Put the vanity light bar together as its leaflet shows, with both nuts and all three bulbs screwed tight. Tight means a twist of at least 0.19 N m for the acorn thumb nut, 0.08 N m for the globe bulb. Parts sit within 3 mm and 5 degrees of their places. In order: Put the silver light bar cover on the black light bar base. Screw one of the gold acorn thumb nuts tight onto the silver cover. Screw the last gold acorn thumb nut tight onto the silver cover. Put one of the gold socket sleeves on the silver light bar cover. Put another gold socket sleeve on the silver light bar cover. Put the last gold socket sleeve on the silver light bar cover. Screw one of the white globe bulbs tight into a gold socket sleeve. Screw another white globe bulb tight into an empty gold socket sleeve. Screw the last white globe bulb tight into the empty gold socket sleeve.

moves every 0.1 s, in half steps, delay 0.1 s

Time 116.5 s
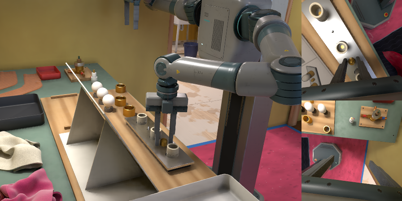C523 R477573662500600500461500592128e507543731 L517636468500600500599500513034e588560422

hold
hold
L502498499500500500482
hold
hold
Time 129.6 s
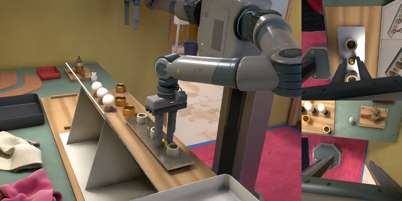C523 R477573662500600500461500592128e507543731 L517636468500600500421500438034e587555422

L501498502500370500500
L503498501500370500500e498504501
L503498501500370500500
L502498499500368500500
L502498499500368500500
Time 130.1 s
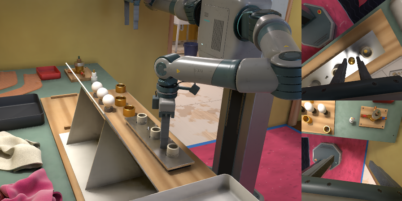C523 R477573662500600500461500592128e507543731 L517636468500600500506500400034e587557422

L502498499500368500500
L504500500500370500500e502504499
L504498500500370500500
L504498500500370500500
L503496501500368500500
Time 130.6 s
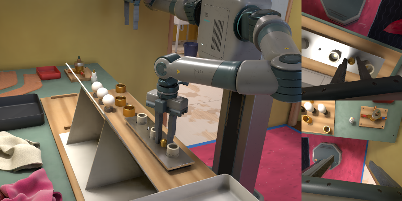C523 R477573662500600500461500592128e507543731 L517636468500600500586500449034e588558422

L503498501500368500500
L502498499500368500500e500504500
L502498499500392500500
L502498499499434503500
hold
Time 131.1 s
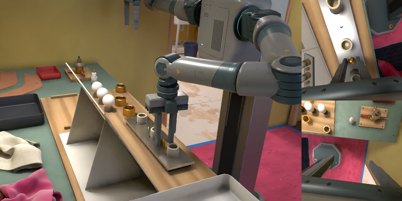C523 R477573662500600500461500592128e507543731 L517635468500600500593500536034e588560422

hold
L502498499500500500481
hold
hold
hold
L502500499500524500500
